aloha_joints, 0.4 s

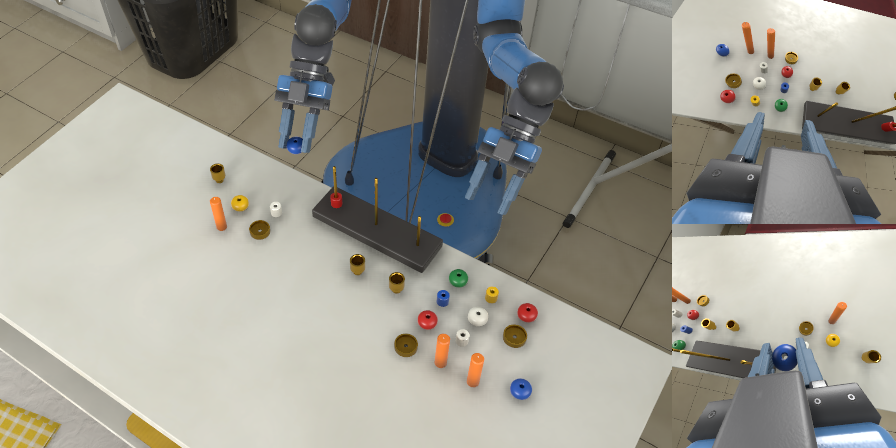R joints -36 19 99 -8 -73 10, 590 112 174, 64 30 -71, 42 -91 0, 34. L joints 46 -4 122 27 -82 -34, 453 459 149, 70 9 -71, 13 -99 0, 54. Torso joints 667. Camera 1276 889 1217, -44 -44 -78, -67 74 -4
[0.802, -0.062, 2.134, 0.464, -1.423, -0.586, 0.58, -0.620, 0.325, 1.725, -0.138, -1.277, 0.174, 0.36, 0.667]

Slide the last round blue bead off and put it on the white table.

[0.801, -0.062, 2.135, 0.463, -1.423, -0.585, 0.58, -0.530, 0.253, 1.655, -0.177, -1.138, 0.233, 0.33, 0.667]
